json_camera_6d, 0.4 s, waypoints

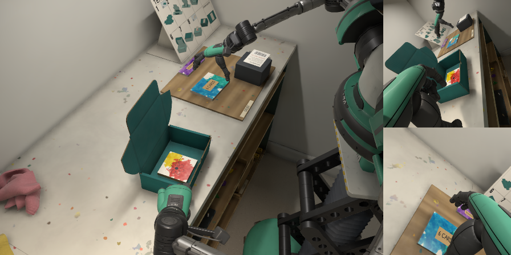R 73 -202 1320, -4 71 70, -87 -37 33, 96, tips 15 -21 118, 21 115 119, 4 116 120, -13 116 117, -28 113 96. L -22 203 874, -1 46 89, -9 89 -46, 45, tips 15 -6 122, 15 -88 122, 6 -44 74, -10 -40 66, -22 -39 60. Base. Camera 906, 2 -72 -70
{"right": {"position": [0.073, -0.202, 1.320], "rotation": [-0.496, 0.594, -0.634, -0.867, -0.373, 0.329], "gripper": 0.096, "thumb": [0.015, -0.021, 0.118], "index": [0.021, 0.115, 0.119], "middle": [0.004, 0.116, 0.120], "ring": [-0.013, 0.116, 0.117], "little": [-0.028, 0.113, 0.096]}, "left": {"position": [-0.022, 0.203, 0.874], "rotation": [0.996, 0.082, -0.031, -0.087, 0.885, -0.456], "gripper": 0.045, "thumb": [0.015, -0.006, 0.122], "index": [0.015, -0.088, 0.122], "middle": [0.006, -0.044, 0.074], "ring": [-0.010, -0.040, 0.066], "little": [-0.022, -0.039, 0.060]}, "base": [0.000, 0.000, 0.000]}

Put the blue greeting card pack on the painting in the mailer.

{"right": {"position": [0.090, -0.252, 1.372], "rotation": [-0.526, 0.580, -0.622, -0.850, -0.394, 0.351], "gripper": 0.096, "thumb": [0.015, -0.022, 0.118], "index": [0.021, 0.115, 0.119], "middle": [0.004, 0.115, 0.121], "ring": [-0.013, 0.115, 0.117], "little": [-0.028, 0.112, 0.096]}, "left": {"position": [-0.022, 0.203, 0.874], "rotation": [0.996, 0.082, -0.031, -0.087, 0.885, -0.457], "gripper": 0.045, "thumb": [0.015, -0.005, 0.121], "index": [0.015, -0.088, 0.123], "middle": [0.006, -0.044, 0.074], "ring": [-0.009, -0.040, 0.066], "little": [-0.022, -0.039, 0.060]}, "base": [0.000, 0.000, 0.000]}
